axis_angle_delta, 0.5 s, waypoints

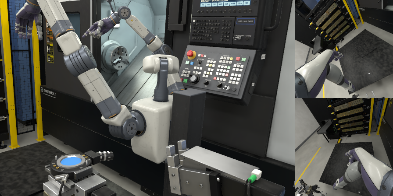R 476 106 814, -8 77 -63, 99 -2 -15, 72, tips 15 -12 123, 15 106 124, 6 44 74, -10 40 66, -21 39 60. L 383 456 799, 0 0 -100, -100 0 0, 96, tips 15 12 123, 21 -106 124, 4 -106 125, -13 -107 122, -28 -104 102. Camera -720 964 830, 65 -73 -24, -74 -67 5

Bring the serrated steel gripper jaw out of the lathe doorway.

right position: 13.8 0.8 0.1; rotation: 0.95 0.25 -0.20 35.5; gripper: 7.2; thumb: 0.0 0.0 0.0; index: 0.0 0.0 0.0; middle: 0.0 0.0 0.0; ring: 0.0 0.0 0.0; little: 0.0 0.0 0.0
left position: 0.0 0.0 0.0; rotation: 0.15 0.03 0.99 0.1
